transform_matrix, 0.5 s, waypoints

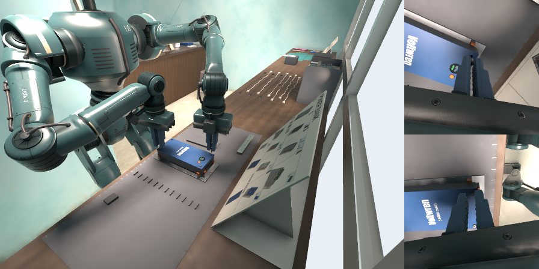R 350 -77 72, 0 0 -100, -99 -16 0, 12. L 518 -9 82, 0 0 -100, 98 20 0, 5. Base. Camera 754 -465 462, -43 72 -54, 85 52 2
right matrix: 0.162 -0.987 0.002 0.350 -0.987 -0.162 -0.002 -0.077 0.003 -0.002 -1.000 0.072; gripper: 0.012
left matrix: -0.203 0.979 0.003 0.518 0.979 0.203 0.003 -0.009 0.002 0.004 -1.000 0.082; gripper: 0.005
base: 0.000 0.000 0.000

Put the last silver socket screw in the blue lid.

right matrix: 0.083 -0.997 0.002 0.348 -0.997 -0.083 -0.003 -0.076 0.003 -0.002 -1.000 0.061
left matrix: -0.202 0.979 0.003 0.518 0.979 0.202 0.003 -0.009 0.002 0.004 -1.000 0.075; gripper: 0.000
